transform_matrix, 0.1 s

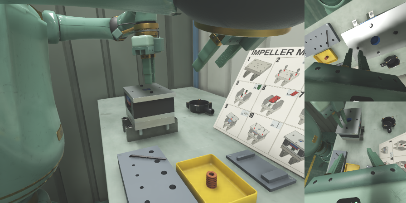R 510 -117 248, -23 67 -71, 95 32 0, 70. L 413 45 201, 0 0 -100, 60 80 0, 18. Base. Camera 265 -479 287, 26 92 -27, 95 -29 -7
right matrix: -0.223 0.948 -0.229 0.510 0.671 0.319 0.669 -0.117 0.707 -0.005 -0.707 0.248; gripper: 0.070
left matrix: -0.800 0.600 0.003 0.413 0.600 0.800 0.003 0.045 0.000 0.004 -1.000 0.201; gripper: 0.018
base: 0.000 0.000 0.000

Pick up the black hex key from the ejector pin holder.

right matrix: -0.225 0.947 -0.229 0.510 0.671 0.320 0.669 -0.117 0.707 -0.003 -0.707 0.248
left matrix: -0.869 0.494 0.001 0.408 0.494 0.869 0.004 0.038 0.001 0.004 -1.000 0.205
